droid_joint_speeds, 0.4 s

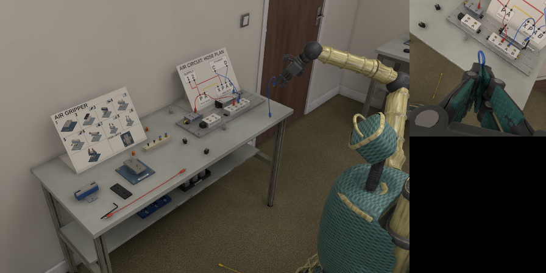R joints 149 50 68 102 -66 -76 28, 697 -224 1143, 53 21 -82, 37 -93 0, 2. Torso joints 317. Base. Camera -335 1255 2029, 60 -56 -57, -68 -73 0

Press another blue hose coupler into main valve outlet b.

[0.00, 0.00, 0.00, 0.00, 0.00, 0.00, 0.00, 1.00, 0.000, 0.000, 0.000, 0.000]
